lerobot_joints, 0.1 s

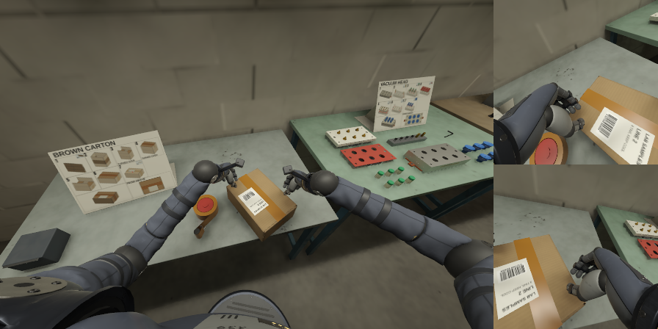R joints 51 40 -71 107 33 -63 79, 538 -85 948, -4 33 -94, 100 -7 -7, 18, tips 15 30 125, 21 63 125, 4 63 125, -12 64 122, -28 66 109. L joints 19 22 -26 111 16 -80 55, 540 130 948, 4 -34 -94, -97 -26 6, 18, tips 15 -31 124, 21 -64 126, 4 -63 125, -12 -64 122, -28 -66 109. Torso joints 800. Base. Head 9 47. Camera 129 13 1511, 67 11 -73, 16 -99 0
{"right_j1.pos": 50.7, "right_j2.pos": 40.0, "right_j3.pos": -70.9, "right_j4.pos": 107.5, "right_j5.pos": 33.4, "right_j6.pos": -63.4, "right_j7.pos": 79.4, "right_grip.pos": 19, "right_thumb_x.pos": 15.2, "right_thumb_y.pos": 29.9, "right_thumb_z.pos": 124.8, "right_index_x.pos": 21.1, "right_index_y.pos": 63.0, "right_index_z.pos": 125.2, "right_middle_x.pos": 4.3, "right_middle_y.pos": 63.1, "right_middle_z.pos": 125.4, "right_ring_x.pos": -12.3, "right_ring_y.pos": 64.2, "right_ring_z.pos": 121.6, "right_little_x.pos": -27.8, "right_little_y.pos": 66.1, "right_little_z.pos": 109.3, "left_j1.pos": 18.8, "left_j2.pos": 21.7, "left_j3.pos": -26.2, "left_j4.pos": 110.6, "left_j5.pos": 15.8, "left_j6.pos": -80.2, "left_j7.pos": 54.7, "left_grip.pos": 19, "left_thumb_x.pos": 15.1, "left_thumb_y.pos": -30.6, "left_thumb_z.pos": 124.2, "left_index_x.pos": 20.8, "left_index_y.pos": -63.6, "left_index_z.pos": 125.6, "left_middle_x.pos": 3.9, "left_middle_y.pos": -63.2, "left_middle_z.pos": 125.2, "left_ring_x.pos": -12.0, "left_ring_y.pos": -64.0, "left_ring_z.pos": 122.0, "left_little_x.pos": -27.8, "left_little_y.pos": -66.2, "left_little_z.pos": 109.3, "t1.pos": 800.0, "forward.pos": 0.0, "left.pos": 0.0, "turn_left.pos": 0.0, "pan.pos": 9.1, "tilt.pos": 47.0}

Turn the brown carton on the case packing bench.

{"right_j1.pos": 54.2, "right_j2.pos": 38.0, "right_j3.pos": -72.2, "right_j4.pos": 97.8, "right_j5.pos": 43.4, "right_j6.pos": -54.2, "right_j7.pos": 63.9, "right_grip.pos": 19, "right_thumb_x.pos": 15.7, "right_thumb_y.pos": 29.9, "right_thumb_z.pos": 124.8, "right_index_x.pos": 21.5, "right_index_y.pos": 62.9, "right_index_z.pos": 125.2, "right_middle_x.pos": 4.3, "right_middle_y.pos": 63.1, "right_middle_z.pos": 125.4, "right_ring_x.pos": -12.4, "right_ring_y.pos": 64.5, "right_ring_z.pos": 121.7, "right_little_x.pos": -27.7, "right_little_y.pos": 66.1, "right_little_z.pos": 109.3, "left_j1.pos": 13.8, "left_j2.pos": 18.9, "left_j3.pos": -27.5, "left_j4.pos": 117.1, "left_j5.pos": 4.9, "left_j6.pos": -86.1, "left_j7.pos": 64.2, "left_grip.pos": 19, "left_thumb_x.pos": 14.9, "left_thumb_y.pos": -30.5, "left_thumb_z.pos": 124.1, "left_index_x.pos": 20.8, "left_index_y.pos": -63.6, "left_index_z.pos": 125.6, "left_middle_x.pos": 3.9, "left_middle_y.pos": -63.7, "left_middle_z.pos": 125.2, "left_ring_x.pos": -12.1, "left_ring_y.pos": -64.0, "left_ring_z.pos": 122.0, "left_little_x.pos": -27.8, "left_little_y.pos": -66.1, "left_little_z.pos": 109.3, "t1.pos": 800.1, "forward.pos": 0.0, "left.pos": 0.0, "turn_left.pos": 0.0, "pan.pos": 9.0, "tilt.pos": 47.0}
